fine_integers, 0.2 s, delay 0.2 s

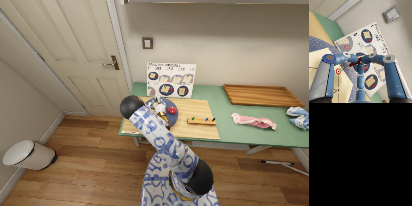R 571 132 929, 98 18 -1, 16 -85 50, 10, tips 0 -15 133, 9 5 132, -12 8 133. Base. Head 0 50. Camera 17 151 1540, 64 0 -77, 0 -100 0
57077,13167,92931,19418,7148,20261,1032,0,-1493,13314,888,520,13180,-1213,750,13305,0,0,0,-14,8781

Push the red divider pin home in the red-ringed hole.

57181,13085,93147,19403,7156,20252,819,0,-1361,13210,990,519,13181,-1060,505,13153,14,5,0,-37,8786
